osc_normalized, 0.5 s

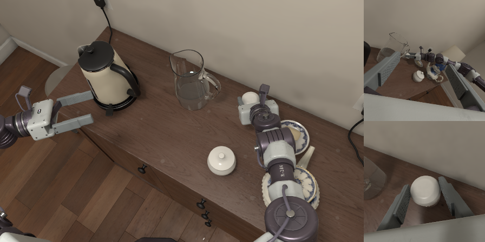R 780 -45 52, 61 50 -61, 63 -77 0, 61. L 428 250 317, 74 -67 -7, -58 -69 44, 104. Camera 275 -231 997, 31 33 -89, 52 -84 -13

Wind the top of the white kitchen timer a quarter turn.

[0.004, -0.012, 0.000, -0.003, 0.000, -0.518, 0.04, 0.000, 0.000, 0.000, 0.000, 0.000, 0.000, -1.00]
